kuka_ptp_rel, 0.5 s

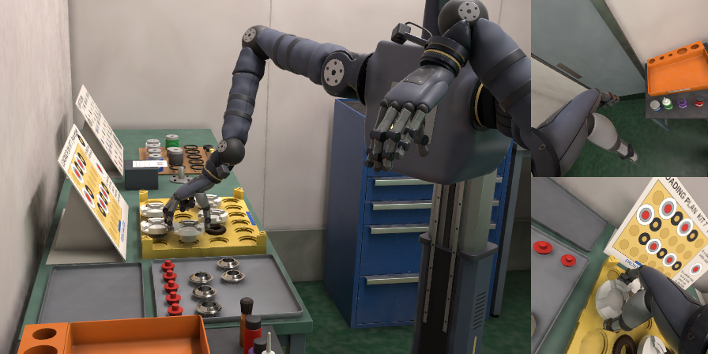R joints 10 101 -68 118 2 -40 123, 315 -524 894, 0 0 -100, 80 -60 0, 78, tips 16 1 125, 24 94 126, 6 94 125, -10 43 56, -22 42 51. L joints 71 50 -31 124 67 -115 51, 468 250 1272, 0 0 -100, -100 0 0, 96, tips 15 12 123, 21 -106 124, 4 -106 125, -13 -107 122, -28 -104 102. Torso joints 805. Base. Camera 1276 875 1524, -63 -72 -28, -76 65 3

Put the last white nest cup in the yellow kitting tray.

R: PTP_REL {A1 -0.21, A2 -2.38, A3 -0.44, A4 -1.83, A5 -1.31, A6 -0.41, A7 0.33}
R: GRIP(63.4)
R: SET_thumb({thumb_x -0.4, thumb_y -7.9, thumb_z -0.8})
R: SET_index({index_x 0.4, index_y 3.6, index_z -0.6})
R: SET_middle({middle_x -0.1, middle_y 3.7, middle_z 0.1})
L: PTP_REL {A1 -0.05, A2 0.07, A3 0.06, A4 0.03, A5 0.04, A6 0.03, A7 -0.02}
